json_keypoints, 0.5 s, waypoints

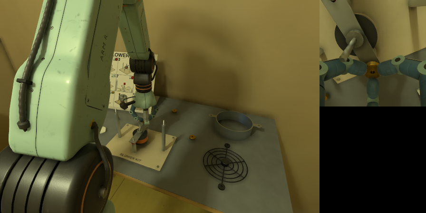R 411 100 78, -1 0 -100, 83 56 0, 17, tips 0 -17 133, 15 7 131, -14 8 131. Base. Camera -113 -190 526, 78 34 -53, 39 -92 0
{"arm": {"points": [411.6, 99.5, 198.3, 395.1, 89.6, 78.4, 426.3, 110.4, 78.2], "thumb": [0.0, -17.5, 132.8], "index": [14.8, 7.3, 131.1], "middle": [-13.8, 8.5, 131.0]}, "base": [0.0, 0.0, 0.000]}

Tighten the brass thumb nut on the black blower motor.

{"arm": {"points": [412.4, 99.2, 201.6, 399.1, 83.3, 81.8, 423.4, 114.3, 81.5], "thumb": [0.0, -17.3, 132.7], "index": [14.9, 10.3, 134.1], "middle": [-16.5, 8.4, 134.3]}, "base": [-0.7, 0.3, 0.000]}
